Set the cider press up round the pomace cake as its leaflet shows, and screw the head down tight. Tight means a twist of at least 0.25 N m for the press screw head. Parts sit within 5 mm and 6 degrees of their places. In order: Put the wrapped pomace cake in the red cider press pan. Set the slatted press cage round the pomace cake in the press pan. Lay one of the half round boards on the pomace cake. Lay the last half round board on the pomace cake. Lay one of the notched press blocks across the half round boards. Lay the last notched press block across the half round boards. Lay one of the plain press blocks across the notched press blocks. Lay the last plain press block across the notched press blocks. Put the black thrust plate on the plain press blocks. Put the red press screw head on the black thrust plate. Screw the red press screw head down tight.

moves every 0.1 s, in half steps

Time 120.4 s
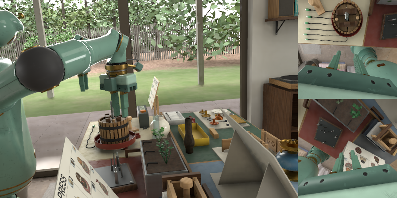C513 R471557456500600500582500442022e441512391 L416557575500600501491501400040e360513620

B498492501
B496487501
B494482500
B493477500
B492473501
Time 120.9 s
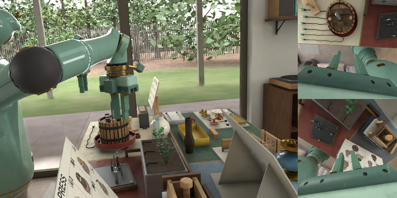C513 R472557446500600500582500442022e442512383 L418557566500600500491500400040e361514611

B491469501
B489465500
B488461500
B487458500
B486456500
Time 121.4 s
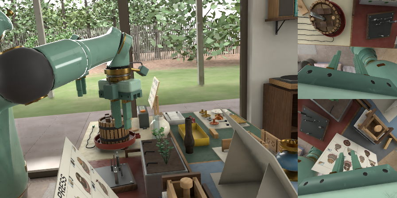C513 R475557424500600500582500443022e445512362 L421557544500600500491500400040e363514590

B486455500
B485453500
B485451500
B485450500
B485451500
